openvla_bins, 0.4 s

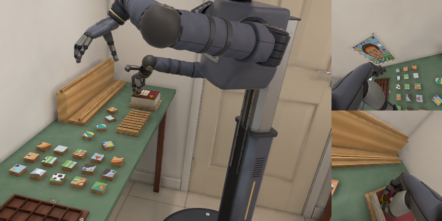R -153 -91 1616, -8 90 43, -46 -41 79, 8, tips 11 29 125, 18 61 125, 6 45 69, -10 41 62, -21 41 56. L -221 -171 1002, -8 90 42, 96 -4 26, 96, tips 15 12 123, 21 -106 124, 4 -106 125, -13 -107 122, -28 -104 102. Base. Camera 1470, 8 -90 -42

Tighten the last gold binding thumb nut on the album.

128 128 128 128 128 128 37 128 118 130 126 138 130 128 128 128 128 128 128 128 128 128 128 128 128 128 128 128 255 128 128 128 128 128 128 128 128 128 128 128 128 128 128 128 128 128 128
